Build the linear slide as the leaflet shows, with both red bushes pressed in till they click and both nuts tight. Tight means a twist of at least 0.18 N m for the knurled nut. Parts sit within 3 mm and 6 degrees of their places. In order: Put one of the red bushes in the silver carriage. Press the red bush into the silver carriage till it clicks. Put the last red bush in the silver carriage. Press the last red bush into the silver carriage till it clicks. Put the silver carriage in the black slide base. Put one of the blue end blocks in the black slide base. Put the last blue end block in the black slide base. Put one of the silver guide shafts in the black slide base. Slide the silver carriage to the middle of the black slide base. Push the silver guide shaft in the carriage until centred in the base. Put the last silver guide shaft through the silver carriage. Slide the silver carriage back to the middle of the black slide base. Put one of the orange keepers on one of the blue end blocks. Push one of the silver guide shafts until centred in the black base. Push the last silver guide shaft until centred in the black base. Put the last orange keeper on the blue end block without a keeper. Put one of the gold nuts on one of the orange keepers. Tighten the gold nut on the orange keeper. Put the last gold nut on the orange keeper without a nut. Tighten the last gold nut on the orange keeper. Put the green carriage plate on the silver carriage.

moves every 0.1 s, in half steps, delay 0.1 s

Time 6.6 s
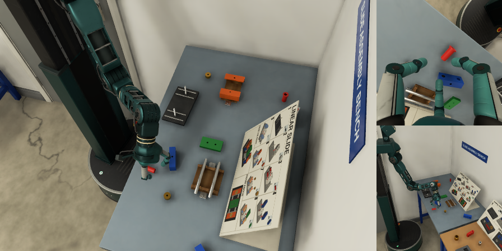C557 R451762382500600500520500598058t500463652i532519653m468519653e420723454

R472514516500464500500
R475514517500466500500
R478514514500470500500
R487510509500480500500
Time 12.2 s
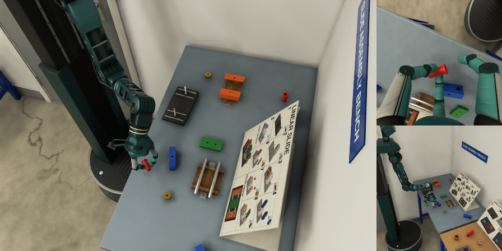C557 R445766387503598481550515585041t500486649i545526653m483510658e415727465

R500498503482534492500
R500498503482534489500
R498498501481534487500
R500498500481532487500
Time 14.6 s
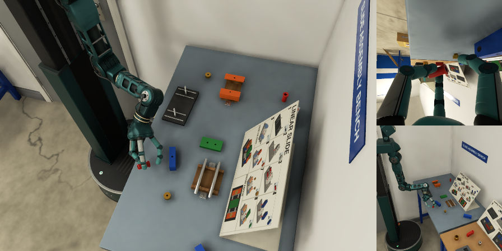C557 R445764386509554416585453479041t500486649i545526653m483510658e408729476

R500500500500520466500
R499500498500520466500
R499500498500520466500
R500500500500520466500
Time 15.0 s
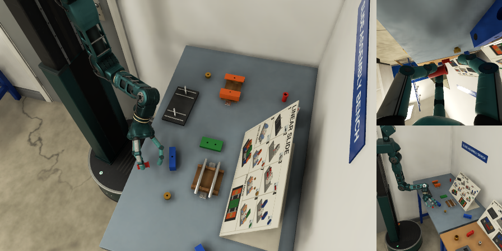C557 R445764385509551414567433467041t500486649i545526653m483510658e407729477

R500498500500520466500
R500498500501520465500
R500500500500518463500
R500500500498518464500
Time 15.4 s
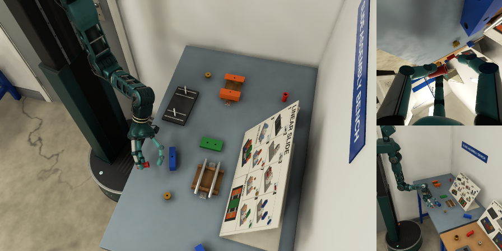C557 R445764385509548413543419459041t500486649i545526653m483510658e405729479

R500500500500518466500
R500500500501516470500
hold
hold
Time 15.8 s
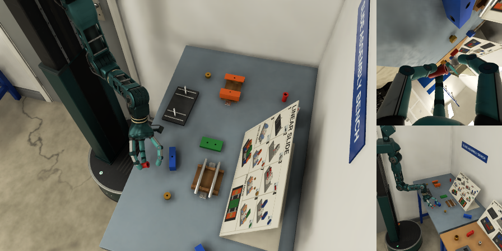C557 R445764385509547412521413456041t500486649i545526653m483510658e404729480

hold
R500500500499506487500
R500500500499514472500
R500500500500518463500
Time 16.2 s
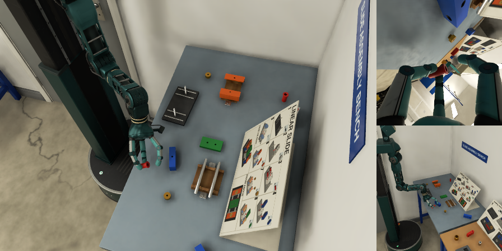C557 R445764385509546412511411455041t500486649i545526653m483510658e403729482

R500500500500518463500
R500500500501518465500
R500500500501518465500
R500500500500516463500
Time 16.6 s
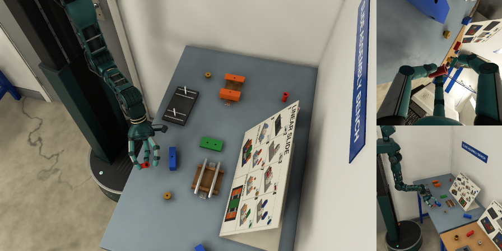C557 R445764385509544411482412455041t500486649i545526653m483510658e401729484

R500500500500516463500
R498500501500516463500
R500500500500516463500
R500500500501516465500
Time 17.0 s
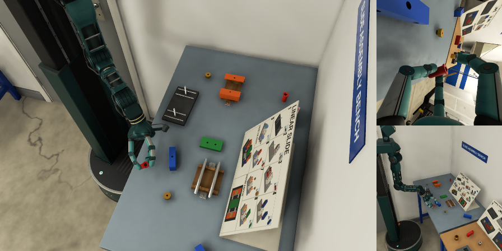C557 R445764385510541409454421459041t500486649i545526653m483510658e399729488

R500500500501516465500
R500500500500516463500
R500500500500516463500
R500500500500514463500
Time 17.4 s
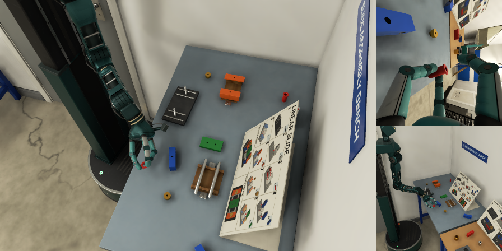C557 R445764385509540409431437466041t500486649i545526653m483510658e398728491

R500502500501514465500
R500510500499510472500
R500518500500508482500
R500514500499504490500
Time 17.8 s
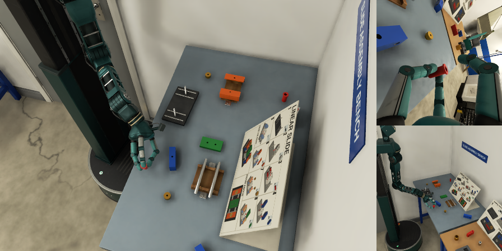C557 R445765385510538408417452472041t500486649i545526653m483510658e398728493

hold
hold
hold
hold
R500512500
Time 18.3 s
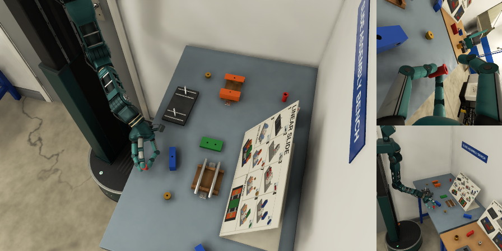C557 R445766385510537408416454472041t500486649i545526653m483510658e398728493

R498524501
R500530500
R500528500
R501520504
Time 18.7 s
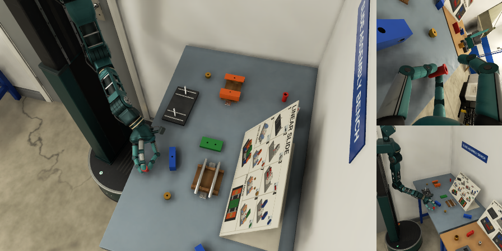C557 R445771385510537408416454472041t500486649i545526653m483510658e398728493

R501510507
R499506508
R499506508
R500504506
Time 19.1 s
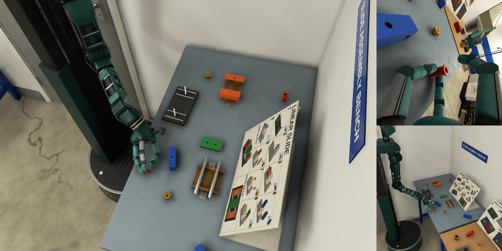C557 R445773386510537408416454472040t500486649i545526653m483510658e398728493

R500500503
hold
hold
hold
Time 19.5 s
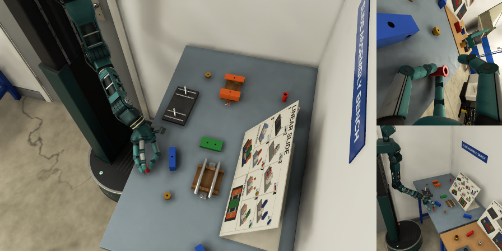C557 R445773387510537408416454472041t500486649i545526653m483510658e397728493

hold
hold
Rt500486501m492505500
Rt500488499m492504499
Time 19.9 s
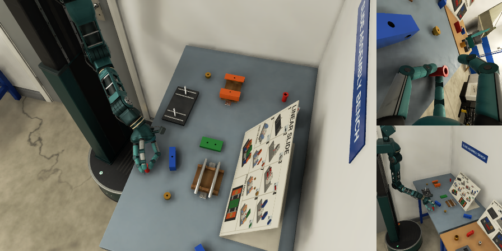C557 R445773387510537408416454472042t500484649i545526653m483510657e397728493

Rt500489498
Rt500493501m494504499
Rt500497503m497502498
Rm498501498
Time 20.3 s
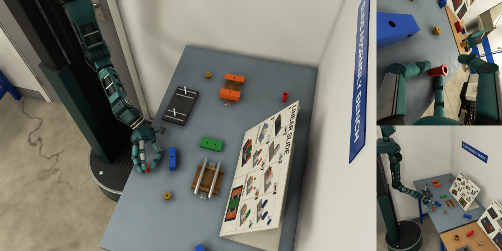C557 R445773387510538408416454472057t500471650i545526653m475515656e397728494

Rt500500502m500500497
hold
Rt500500501
Rm500500499
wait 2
R500476500
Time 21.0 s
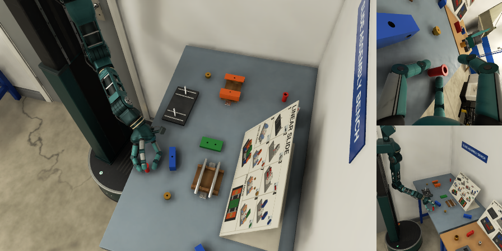C557 R445773387510537408416454472057t500471652i545526653m475514653e397728493

R500452500
R500444500
R500454500
R500472500
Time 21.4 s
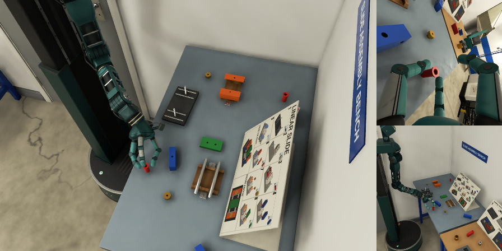C557 R445764387510537408416454472057t500471652i545526653m475514653e397728495

R500490500
hold
hold
hold
R505496490503494516500t500496500i495497500m496502500
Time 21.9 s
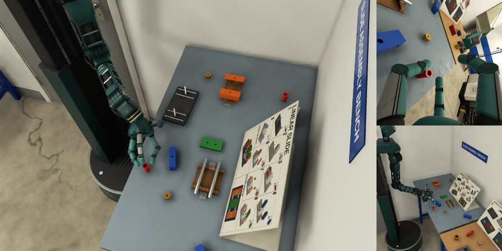C557 R445762387510537408416454472057t500471652i545526653m475514652e397728495

R508494482506488529500i490494500
R510490475507484536500i490494500
R509494477509484535500i489494500
R509492477509484535500t500501499i499499499m502499499
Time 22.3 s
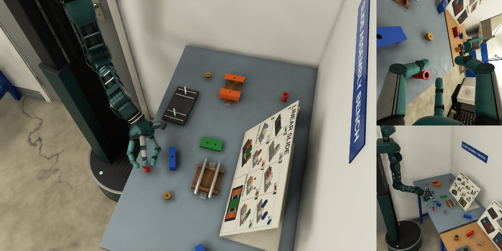C557 R447761383510543410429440463055t500467652i536521653m471516653e400729487

R510492478509484535500t500505499i496498499m507496498
R510492478506482534500t500499500i496498500m499500500
R510492478508482533500t500501500i496498500m501499500
R510494478508482533500t500497501i497498500m496502501
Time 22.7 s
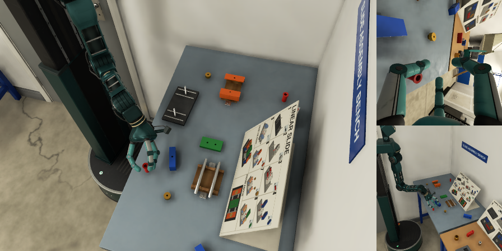C557 R448759379509550414451427453048t500469652i531518652m474515652e405729477

R512494477508480533500i498499500
R510494475508480533500
R509492477509480532500
R510492478509480532500
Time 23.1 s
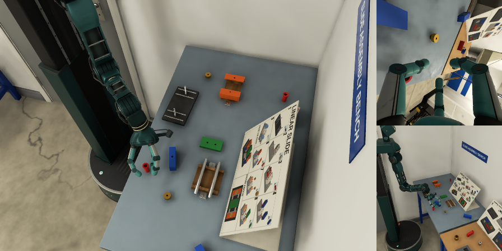C557 R450758375509555417474421444050t500467653i529517652m472516652e410728469

R510492478509478532500
R510492478509478532500
R510492478508476530500
R510492478508476530500
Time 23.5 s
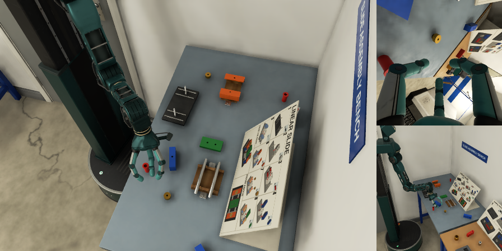C557 R453757370508563423505422437050t500467653i529517652m472516652e417724457

R509492477508476530500
R509492477508476528500
R510494478508476528500
R510494478508474528500
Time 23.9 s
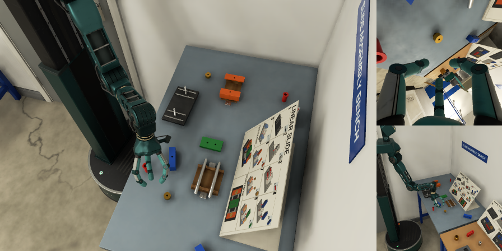C557 R454755365508569428532430436050t500467653i529517652m471516652e423720449

R512492477508474528500
R510492478508474528500
R510492478508472528500
R510494478509472526500
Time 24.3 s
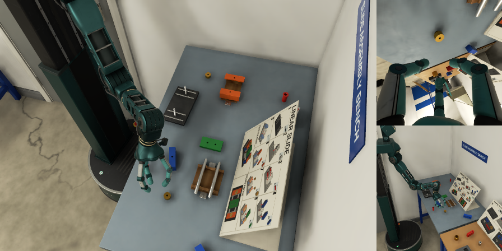C557 R457754361507574433557442441050t500467653i529517652m471516652e428715442

R510494478508472525500
R510492478508472525500
R510492478508470525500
R512492477507470523500
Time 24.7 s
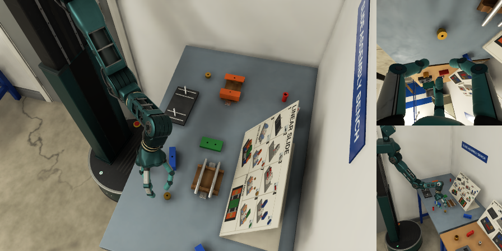C557 R459753356506579440577458452050t500467653i529517652m471516652e433710436

R509494479508470522500
R502496493508470522500
R498500507508468522500
R494504518508468522500
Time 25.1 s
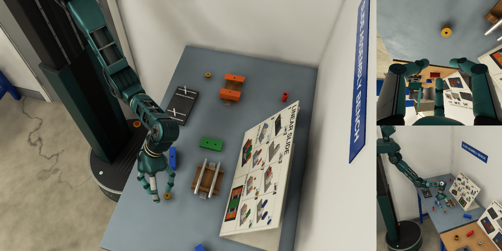C557 R460752353506584446591474469050t500467653i529517652m471516652e436707434

R491504521507468520500
R490506522509468519500
R490506522509468519500
R491506521509468519500
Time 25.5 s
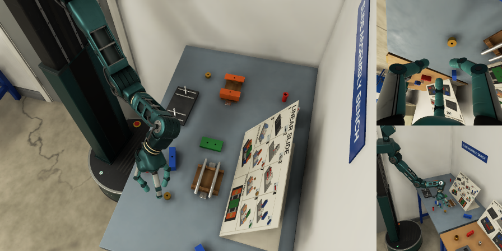C557 R458753358505588453599489491050t500467653i529517652m471516652e434710437

R491506521509466519500
R490506522509466516500
R490506522509466516500
R490504522509466516500
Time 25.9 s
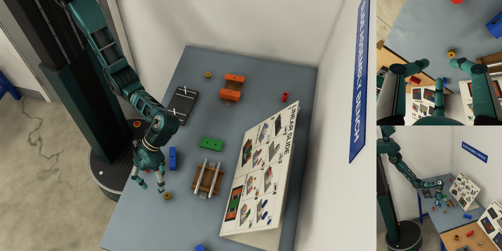C557 R456754362505591460599501515050t500467653i529517652m471516652e432714441

R491504521510466515500
R491506521509464513500
R490506519509464513500
R490506522509464513500
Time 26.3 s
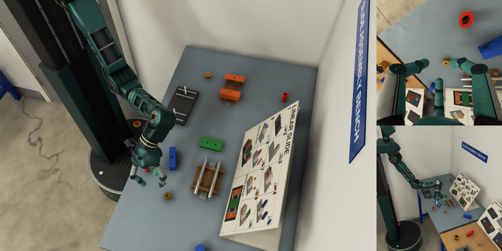C557 R454756367504594467591510540050t500467653i529517652m471516652e429717446

R490506522509466513500
R491506521509466511500
R492506518508466509500
R494504511505478506500
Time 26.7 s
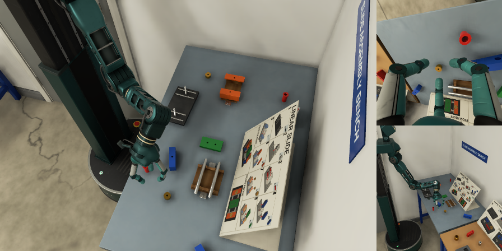C557 R452757372503597474577514562050t500467653i529517652m471516652e426720450

R497502505
hold
hold
R497502508505486503500
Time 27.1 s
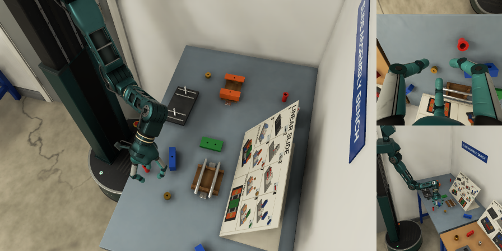C557 R452757373503597476573514567050t500467653i529517652m471516652e426720450

R493504517508470506500
R490506522509462508500
R490506522509462508500
R491506521509464508500
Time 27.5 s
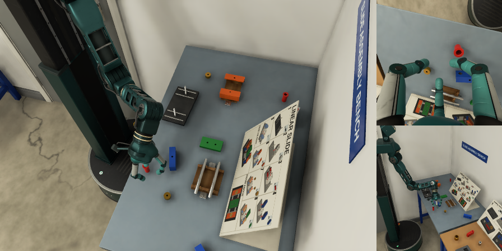C557 R450758377502599483554513583050t500467653i529517652m471516652e422722453

R490506519511464506500
R490506519511462506500
R489506520510462505500
R490506522511462504500
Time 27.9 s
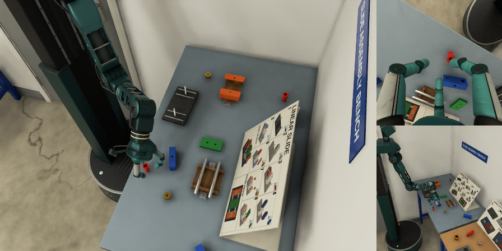C557 R448760381501600491529508595050t500467653i529517652m471516652e419724456

R490506522511464504500
R491506521510464502500
R492504518508464501500
R495504512506476500500
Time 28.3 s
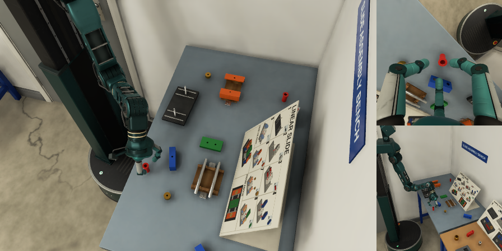C557 R446761386500600499503501600050t500467653i529517652m471516652e416725459

R498500504503492500500
hold
R500500500
hold
hold
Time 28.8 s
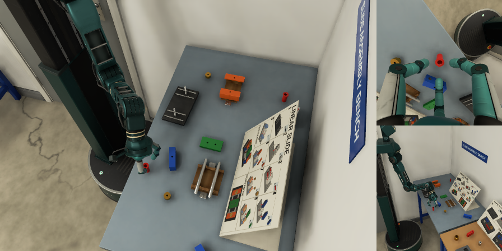C557 R446761386500600500499500600050t500467653i529517652m471516652e415725459

hold
R497520497
R496540495
R496548498
R499542498
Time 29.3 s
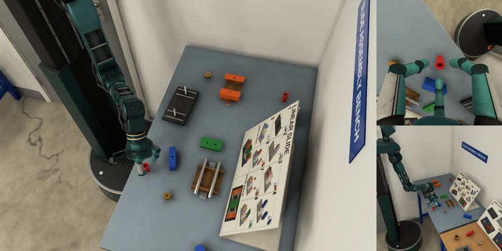C557 R445766386500600500499500600050t500467653i529517652m471516652e415726460

R500526500
hold
hold
Rt500503500i498499500m502499500
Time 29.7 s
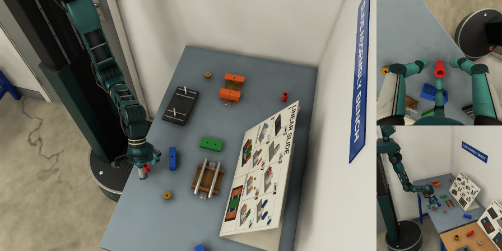C557 R445771386500600500499500600050t500467653i529517652m471516652e414726460

R500500500t500509500i493496500m507496500
Rt500512500i490494500m510494500
Rt500512500i490494500m510494500
Rt500512500i490494500m510494500
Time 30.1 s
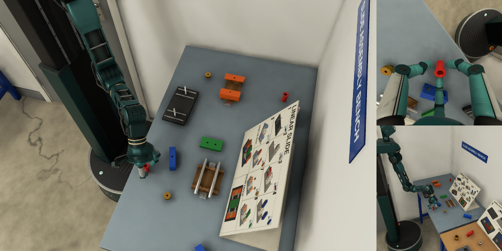C557 R445771386500600500499500600029t500478653i520512652m480512653e414726461

Rt500506500i491495500m509495500
Rt500505500i496497500m505497500
Rt500501499i499499499m501499499
Rt500508496i491495495m509495495
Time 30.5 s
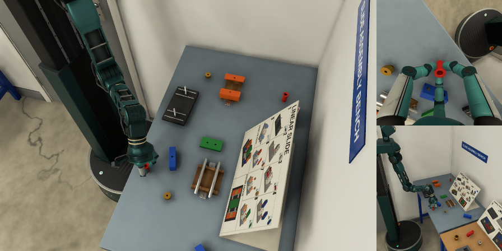C557 R445771386500600500499500600016t500485653i515509653m486508653e414726461

Rt500514493i483490490m516491490
R500496500t500515492i481489488m518489488
R500478503i481489488m519489488
R495460510
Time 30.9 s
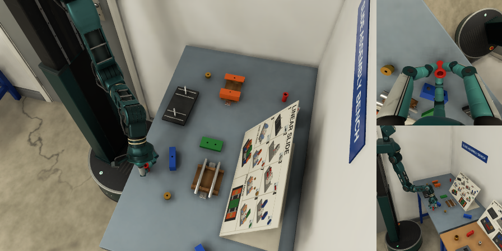C557 R445769386500600500499500600012t500487652i513508652m487507652e414726460

R486454533
R476462558
R471478565
R475492556
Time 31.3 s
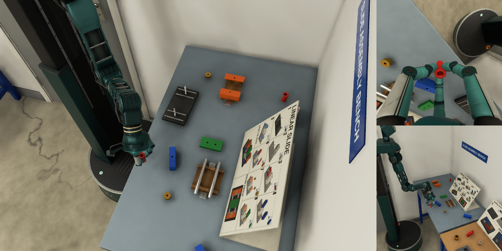C557 R441761395501600499499501600012t500487652i513508652m487507652e411728467

R486500533
R496502511
hold
hold
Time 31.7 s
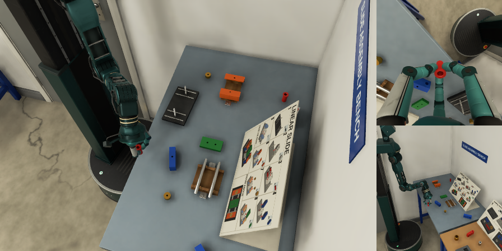C557 R439761400500600499499501600012t500487652i513508652m487507652e409728471

hold
R500490500e502490499
R500472500e502472499
R500456500e502458499
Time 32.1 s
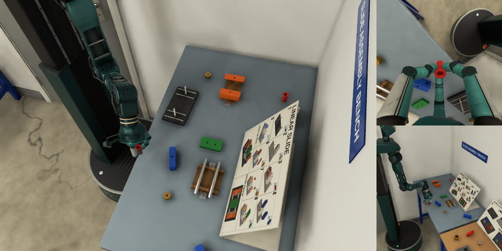C557 R439759399500600500499500600012t500487652i513508652m487507652e409726471

R500452500e502454499
R500454500e502456499
R500462500e500458500
R500480500e498472501
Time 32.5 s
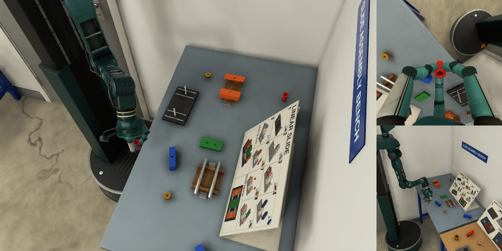C557 R439749399500600500499500600012t500487652i513508652m487507652e409717471

hold
hold
R500498500
hold
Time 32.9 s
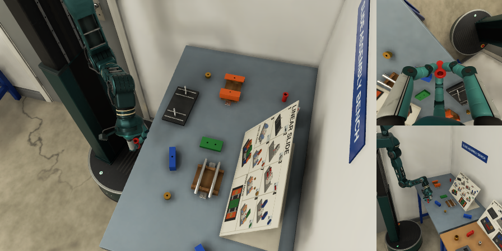C557 R439749399500600500499500600012t500487652i513508652m487507652e409715471

hold
B504500501
B513500503
Rt500514493i481490488m519490488 B525500506
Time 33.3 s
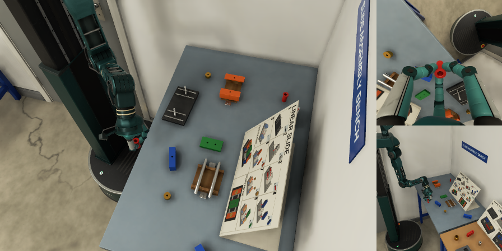C557 R440748399501600500499500600012t500487652i513508652m487507652e411715470

Ri481490488m519490488 B537500509
Ri481490488m519491488 B548500511
Ri481490488m519491488 B557501513
Ri481491489m519491489 B563501515
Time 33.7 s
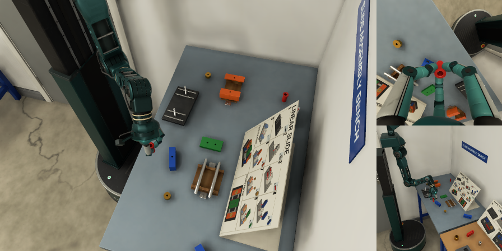C557 R460748391501600500496500600012t500487652i513508652m487507651e428715462

Ri481491489m519491489 B567501516
Ri481491489m519491489 B568501515
Ri481491489m519491489 B567501515
Ri481491489m519491489 B564501514
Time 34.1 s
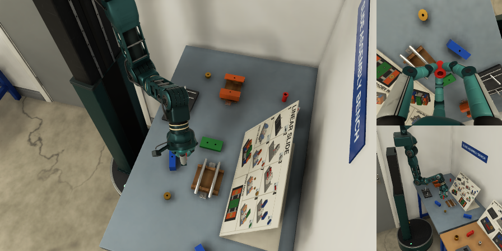C557 R489749381500600500492500600012t500487652i513508652m487507652e453715450

Ri481491489m519491489 B559501513
Ri481491489m519491489 B551501512
Rt500513493i481491489m519491489 B542501509
Ri481491489m519491489 B531500506
